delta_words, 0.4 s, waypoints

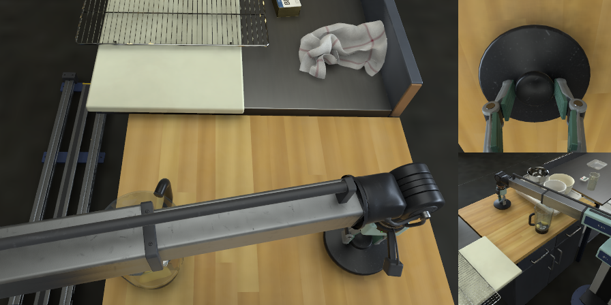R 310 762 250, -1 100 0, -100 -1 1, 50. Base. Camera 792, 4 86 50, 100 -5 0

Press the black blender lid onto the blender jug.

R left 36 up 85 near 3 tipaway 0 close 10
